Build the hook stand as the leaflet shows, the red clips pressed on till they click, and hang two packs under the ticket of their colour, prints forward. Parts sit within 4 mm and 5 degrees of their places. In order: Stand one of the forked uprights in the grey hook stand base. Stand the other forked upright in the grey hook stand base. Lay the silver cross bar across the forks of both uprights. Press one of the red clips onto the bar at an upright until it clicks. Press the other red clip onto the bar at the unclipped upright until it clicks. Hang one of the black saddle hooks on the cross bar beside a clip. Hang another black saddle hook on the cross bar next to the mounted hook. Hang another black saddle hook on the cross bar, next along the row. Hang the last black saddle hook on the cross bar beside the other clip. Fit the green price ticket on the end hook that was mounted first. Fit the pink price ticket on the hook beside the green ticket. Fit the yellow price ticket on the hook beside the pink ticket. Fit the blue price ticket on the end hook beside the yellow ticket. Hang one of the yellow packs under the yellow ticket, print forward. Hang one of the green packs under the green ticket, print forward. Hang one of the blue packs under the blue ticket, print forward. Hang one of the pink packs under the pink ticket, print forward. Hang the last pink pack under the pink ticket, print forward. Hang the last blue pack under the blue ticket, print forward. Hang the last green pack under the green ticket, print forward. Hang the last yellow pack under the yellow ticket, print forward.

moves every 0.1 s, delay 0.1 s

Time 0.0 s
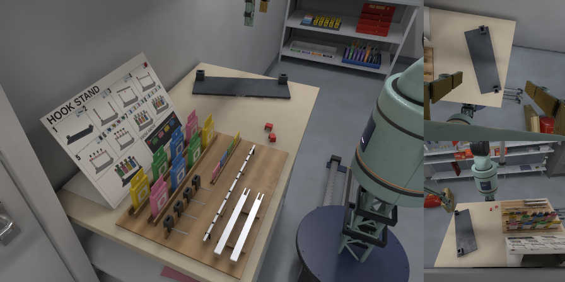C540 R551601557500600500541500591176e606430500

hold
B500502500
B500507500
B500515500
B500523500
B500530500
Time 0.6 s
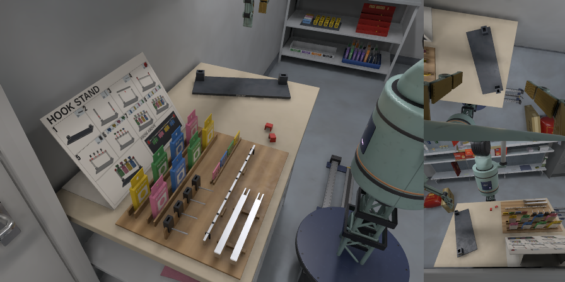C540 R548601551500600500541500591176e604430495

B500537500
B500543500
B500549500
B500554500
B500558499
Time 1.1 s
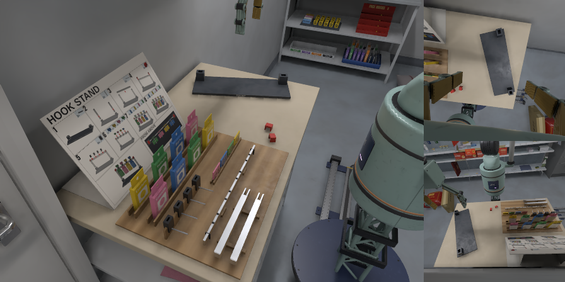C540 R537601528500600500541500591176e594430473

B500562499
B500564500
B500567500
B500568500
B500569500
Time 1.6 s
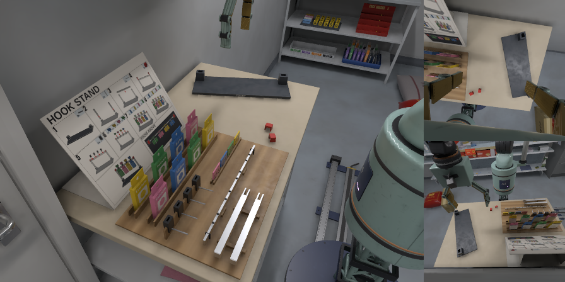C540 R524601499500600500541500591176e580430441

B500568500
B500566500
B500564500
B500561500
B500558499
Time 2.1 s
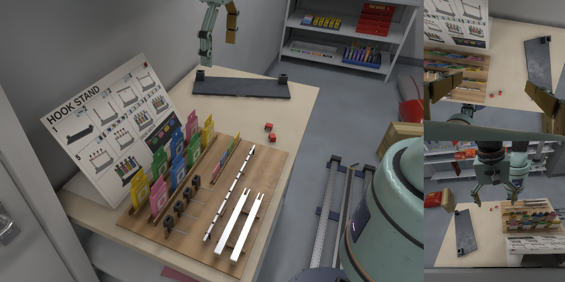C540 R509601467500600500541500591176e565430409

B500554499
B499548500
B499542500
B500536500
B500529500
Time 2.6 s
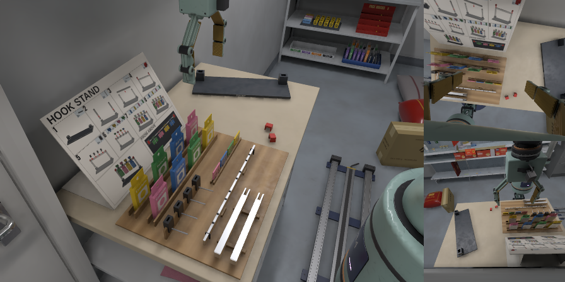C540 R499601443500600500542500591176e555430386

B500522500
B500514500
B500507500
hold
hold
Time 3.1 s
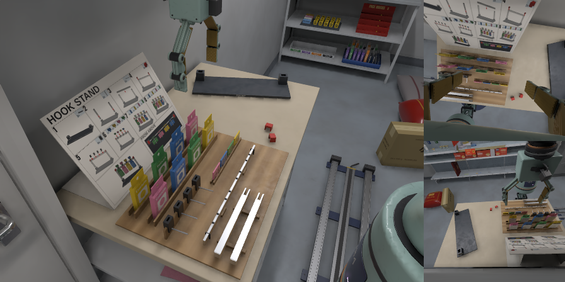C540 R497601438500600500542500591176e552430380

hold
hold
hold
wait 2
Re502503497
R500499500
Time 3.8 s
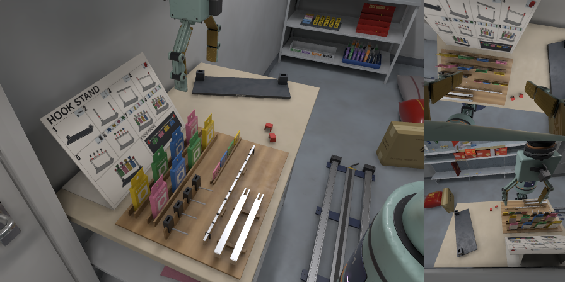C540 R497601438500600500542500591176e552430380

Re505505495
Re505506494
Re505509494
Re506509494
Re506510493
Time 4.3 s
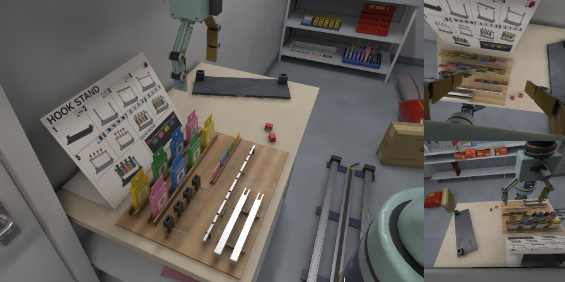C540 R497601438500600500542500591176e555434377

Re507511492
Re508513492
Re508514492
Re508514492
Re508514492
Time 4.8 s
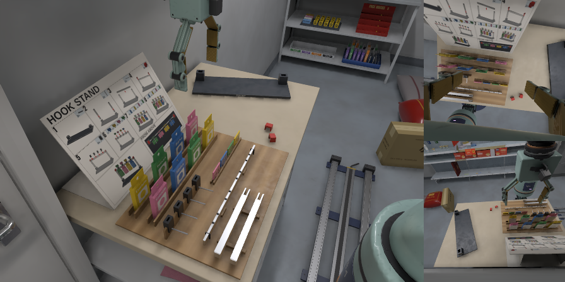C540 R497601438500600500542500591176e559440373

Re508515492
Re507516492
Re507516492
Re507516492
Re507516493
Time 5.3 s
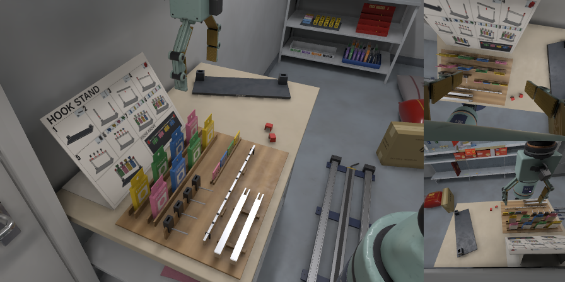C540 R497601438500600500542500591176e564448368

Re506516493
Re506516493
Re506517494
Re506517494
Re506517494
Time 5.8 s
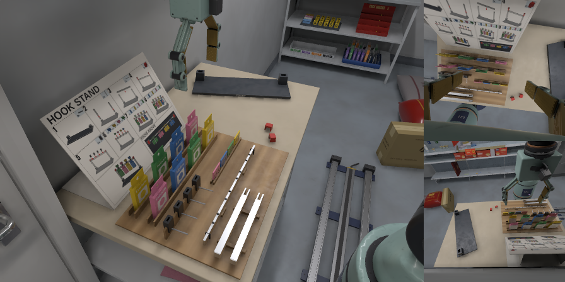C540 R497601438500600500542500591176e567457364

Re506517494
Re505518494
Re505519495
Re505519495
R500501500e504515496
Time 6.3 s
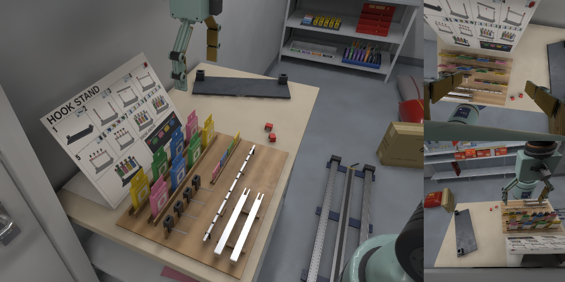C540 R497601438500600500542500591176e571467360

Re503512497
Re502510498
Re501509499
hold
Re500505499
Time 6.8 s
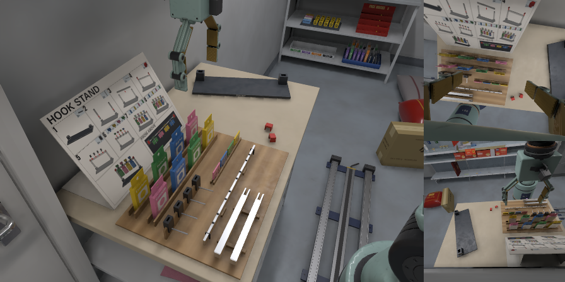C540 R497601438500600500542500591176e572471359

hold
hold
hold
R500501500
hold
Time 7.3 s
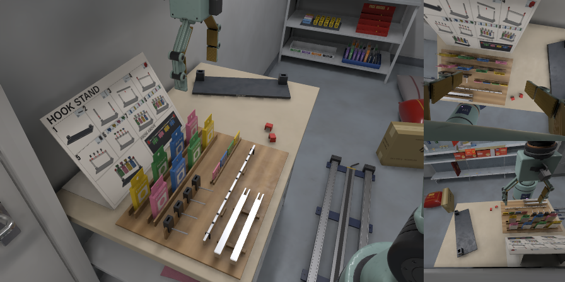C540 R497601438500600500542500591176e572472359

hold
R502502494500500500460
R505505487499502500460
R509509476497506499460
R512514468494511497460
R514517464490517496460
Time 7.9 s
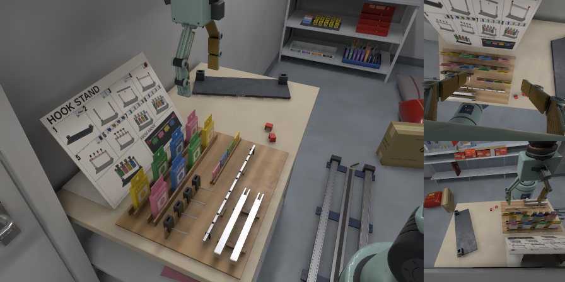C540 R500605429502600496550503587137e574471356

R514518464487521496460
R515519463485523495460
R515519462485525494460
R514520462485525494460
R514520461484525495460
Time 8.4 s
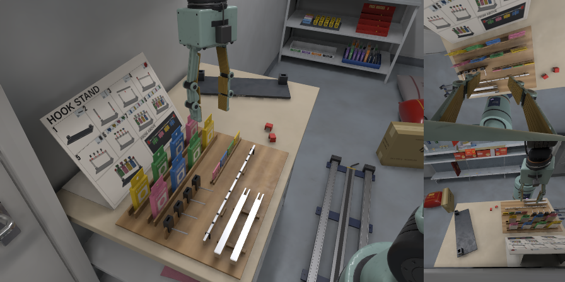C540 R507614411503597475579513560072e574472358

R515520462484525495460
R515520462484525495471
R515521463484525495500
R516522464484525495500
R517522465484525495500
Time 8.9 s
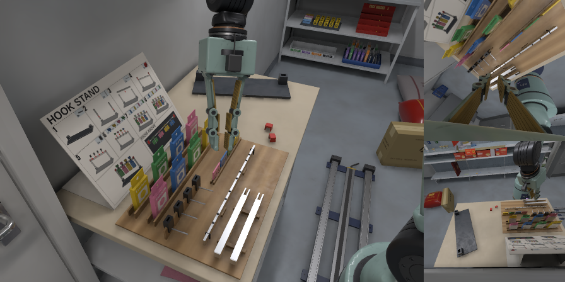C540 R514626390494587451598515513022e575473364

R517523467485525495500
R516526470486525495500
R515530473487523495500
R512533479489518496500
R509534487493512497500
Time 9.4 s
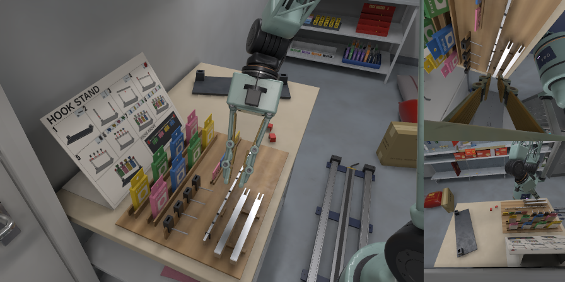C540 R523642372473572436593503464022e575477377

R505528494497506498500
R503520498
R501512500501500499500
R500506500
hold
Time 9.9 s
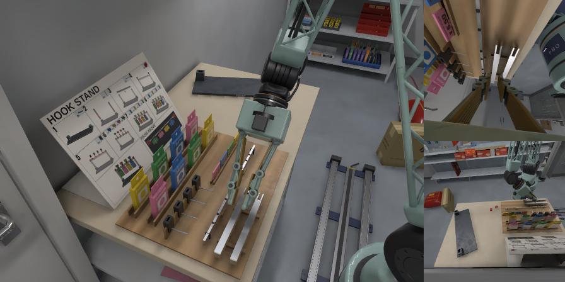C540 R525652371470570435591500459022e571483387

R500501500501500499500
hold
R500500500
hold
hold
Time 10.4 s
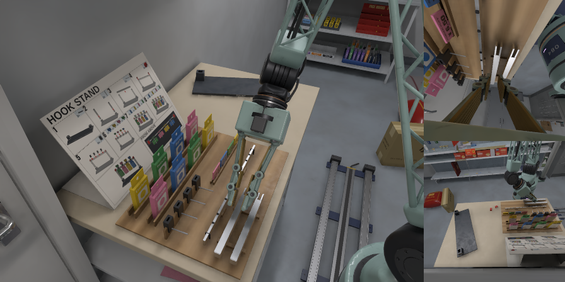C540 R525652371471571436591500459022e571482387

R499504500
R498509500
R497516501
R498520501
R499518501
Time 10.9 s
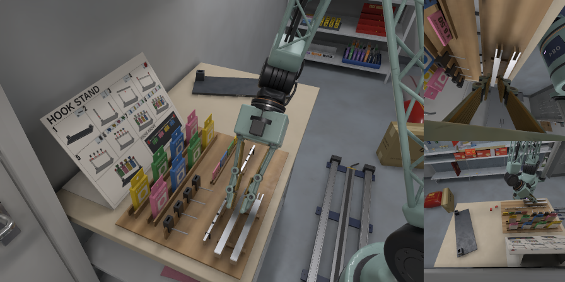C540 R524657371471571435591500459022e567487393

R500512500
R501506500
hold
R500500500
R499500500500500500487
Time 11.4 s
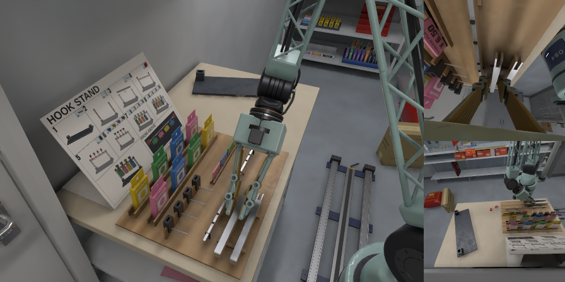C540 R524662371471571436591500459022e566489396

R500500500500500500500
hold
hold
hold
hold
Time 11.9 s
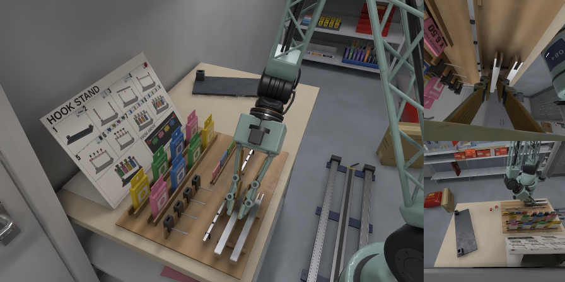C540 R524662371471571435591500459015e566489396

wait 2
R500493500
R500487501
R502484506
R504486514500500500500
R508485526500501498500
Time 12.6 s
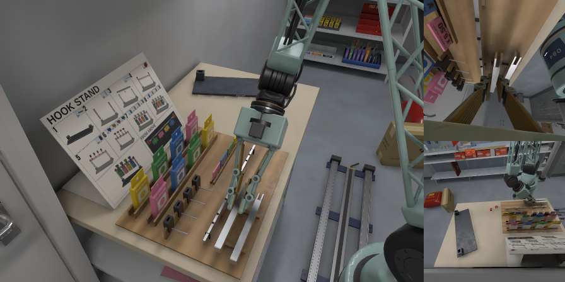C540 R524656374471571436591500458015e570485391

R512484538501503496500
R514483547504505493500
R515484550506506489500
R515485551508508486500
R515485552510509484500
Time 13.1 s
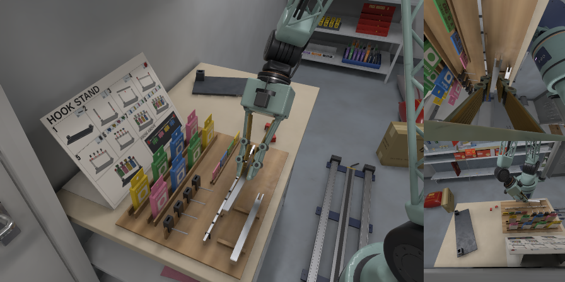C540 R533646401477581446584489447015e580480386

R516484552511510484500
R515485552511510483500
R516486553511510483500
R515487553511510483500
R516487553511510483500
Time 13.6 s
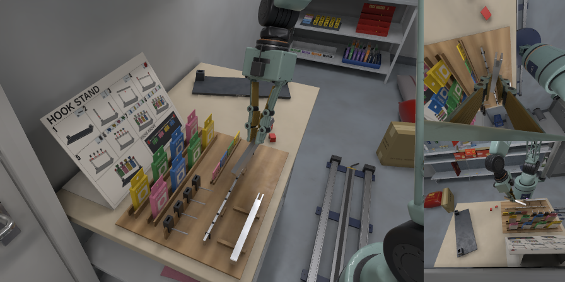C540 R542638429494593465567477429015e582477381

R515489553511510483500
R515489554511510483500
R515490554511510483500
R516490554511510482500
R516491554511510482500
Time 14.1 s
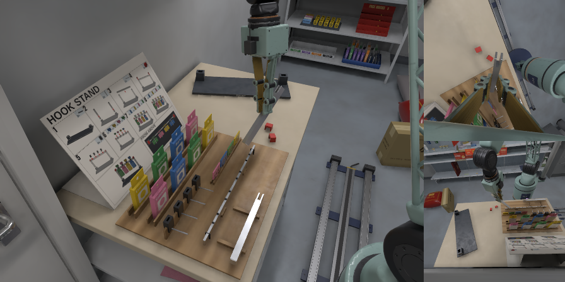C540 R550632454514596478546474415015e578481387

R515492555511510482500
R515493554511509483500
R516494554512509483500
R517494554512509482500
R516494554512510482500
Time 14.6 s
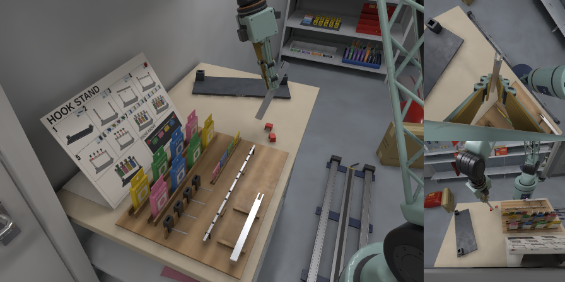C540 R559628483539591489521479404015e570490401

R516495555511510482500
R518495555511509482500
R518496554511508482500
R517496554510507483500
R517496554509506485500
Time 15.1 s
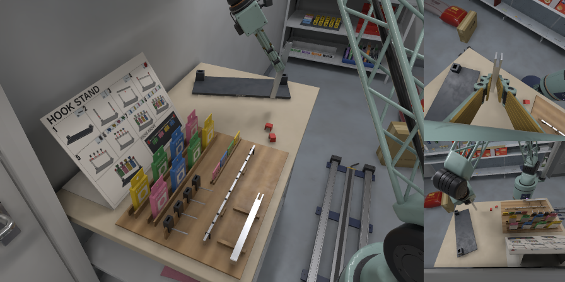C540 R570624515564577493497494400015e562508421

R518496554507504489500
R518496554505502492500
R518496555
R517497552
R515498544
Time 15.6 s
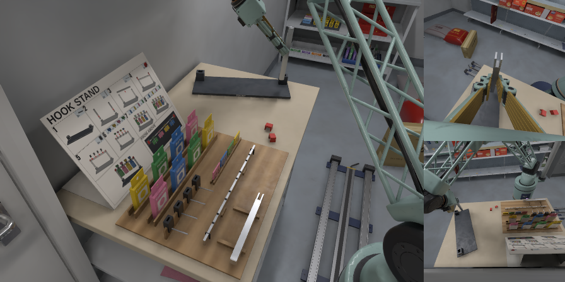C540 R579621543569572492491498400015e562528441

R511501533
R507504520
R503506511502498498500
R500506504
R499505501
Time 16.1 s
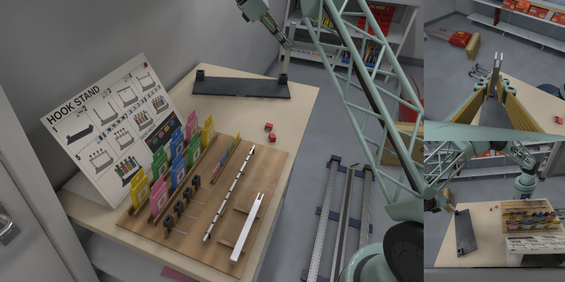C540 R582623551571571495493500400015e563536447

hold
hold
hold
hold
hold
R499501500
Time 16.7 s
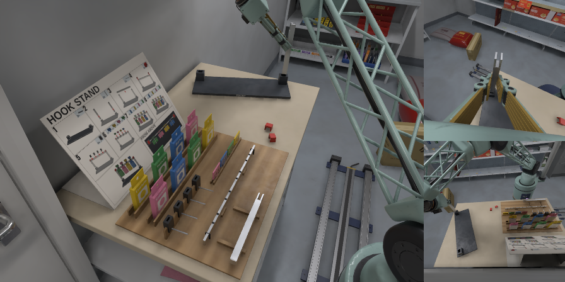C540 R582624551570571495493500400015e563536447

R499504499
R499506499501500500500
R499506499
R499505500
R499505500500500500500
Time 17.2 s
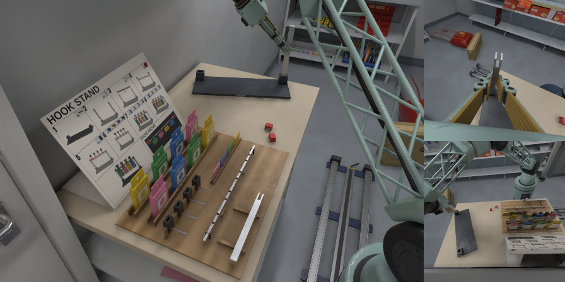C540 R582626550571571496493501400015e562536447

R500506500
R500505500
R500505500
R500505500
R500506500
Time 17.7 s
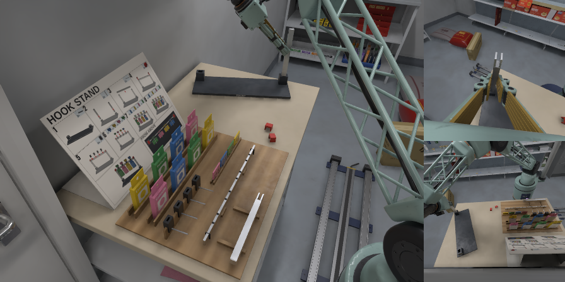C540 R582630550571571495493501400015e562537448

R500506500
R499506500
R499505499
R499505499
R500505500
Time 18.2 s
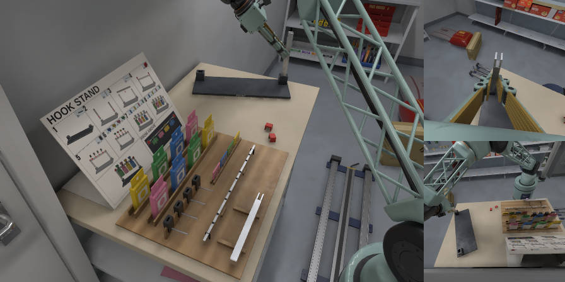C540 R581633550571570496493501400015e561538448

R500506500
R500506500
R500505500
R500505500
R500505500
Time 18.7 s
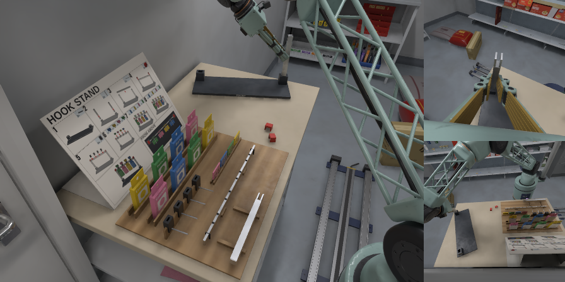C540 R582636550571571496493501400015e561539449

R500500500
hold
hold
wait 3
R500500500500500500515
R500500500500500500511
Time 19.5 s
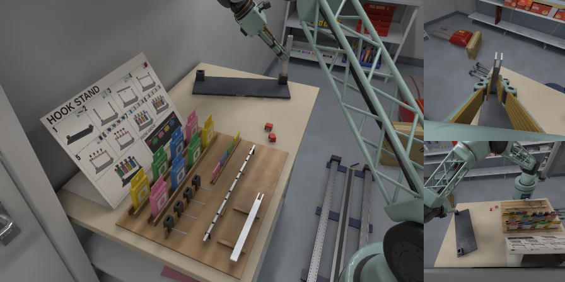C540 R582636550571571496493501400015e561539449

hold
hold
hold
R497497500
R492492501
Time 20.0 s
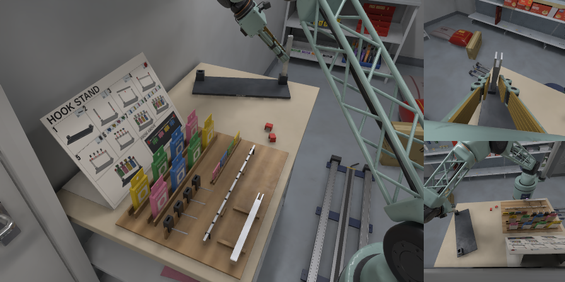C540 R581635550571571496493501400026e561539449

R487488500
R485486500
R484488493
R483494482
R481498469499499502500
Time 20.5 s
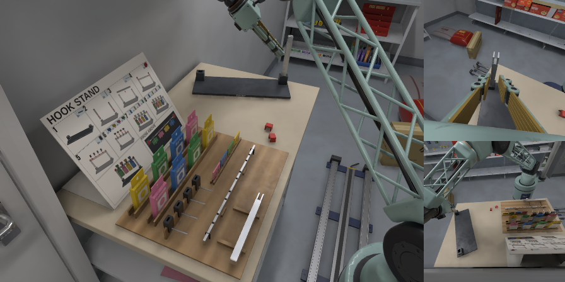C540 R573630547571571496493501400026e557537446

R478501459497497505500
R478501452495495508500
R478503448492493512500
R482504447490492516500
R484505447489491518500
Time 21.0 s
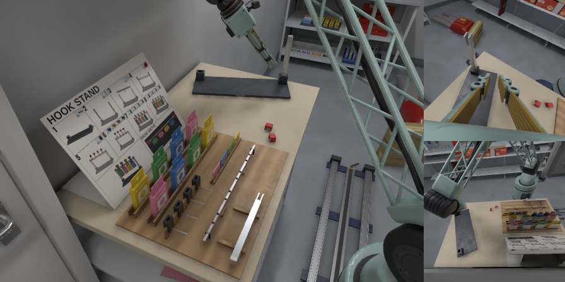C540 R562631522560580497506492401026e558515427

R485505446488491519500
R486505446487491519500
R489506446487491520500
R490506446487491520500
R491505446488490520500
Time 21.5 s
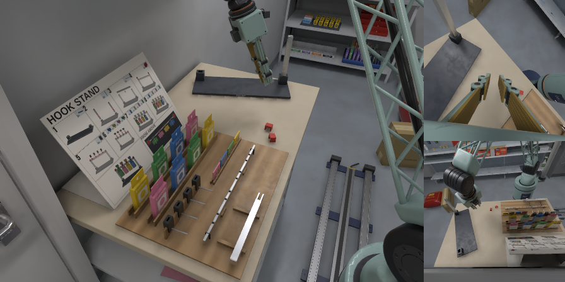C540 R555635490532594489533478408026e568496409

R491506446488490519500
R492506445487491519500
R492506446487490519500
R493506445487490519500
R493506445487490518500
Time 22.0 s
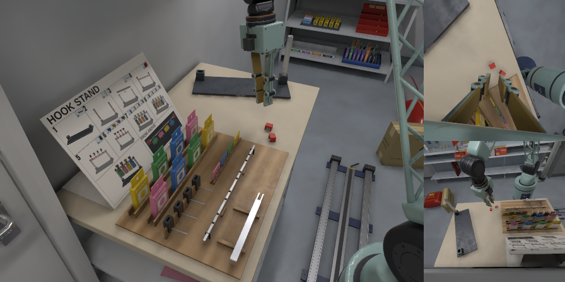C540 R550639460506597475558476422026e579485395

R492506446487490518500
R492505446487490518500
R492505446487489518500
R491506446487489518500
R491505445487489518500
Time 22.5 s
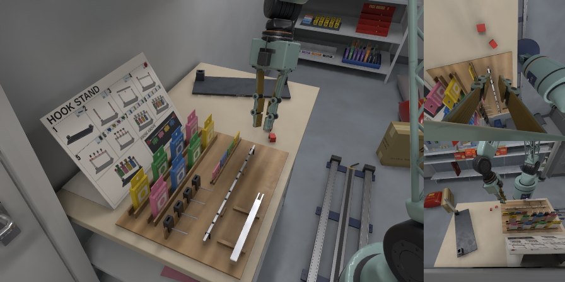C540 R545642430485588456579484441026e585482391

R492505446487489518500
R491505446488490517500
R491505446489491515500
R492505446490492513500
R492506447492494510500
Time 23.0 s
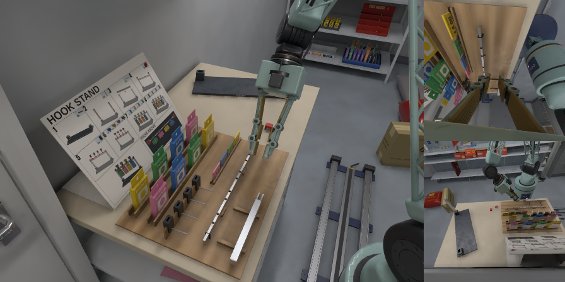C540 R541645401472574439590498457026e585483393

R492506446495497506500
R492506447
R493506454
R494506464
R496506477
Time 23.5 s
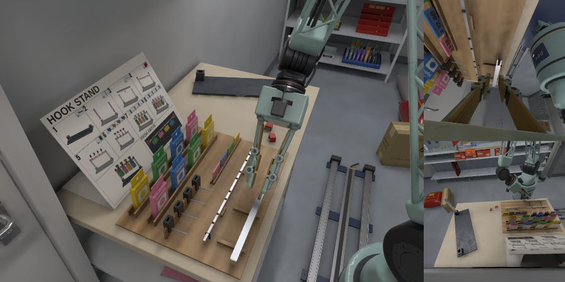C540 R537648378471571436591500458026e581480387

R498507489
R499507496
R499505499
R500503500
hold
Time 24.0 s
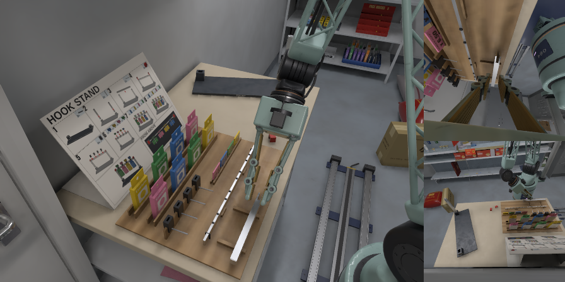C540 R536651375471571436591500458026e579482389

hold
hold
R500505501
R500511501
R500517500
R500521499
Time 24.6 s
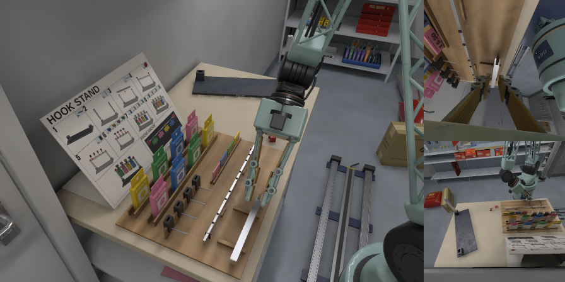C540 R536656375470571436591500458026e577484393

R500519500
R501513501
R501506500
hold
hold
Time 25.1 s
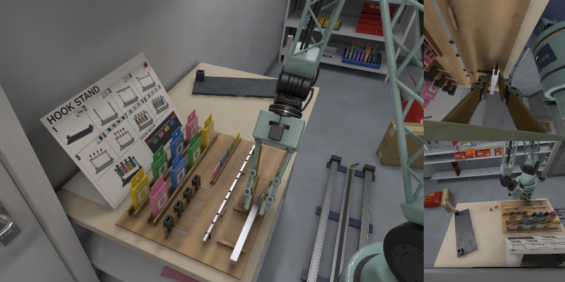C540 R537662375470570435591500458026e575488400

R500500500500500500483
R500500500
hold
hold
hold
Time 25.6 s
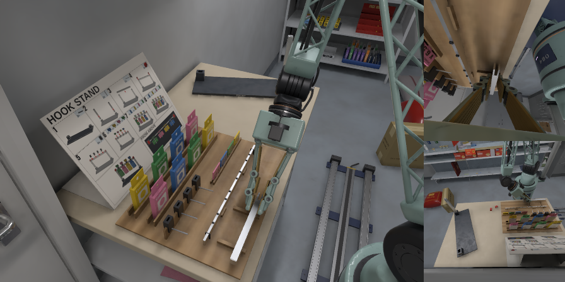C540 R537662375470570435591500458015e575488400

hold
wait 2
R500493500
R500487501
R499484506
R497484513
